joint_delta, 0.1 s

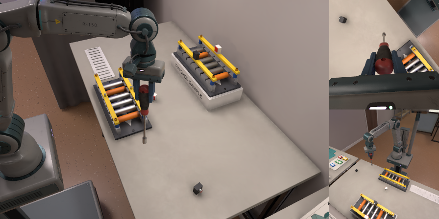R joints 12 13 -3 88 -6 82 114, 500 -143 295, -7 -10 -99, -79 61 0, 31. Torso joints 478. Base. Camera 313 -698 843, 29 63 -72, 91 -41 1

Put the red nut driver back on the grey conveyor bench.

R546496490545452436294490 B500500500
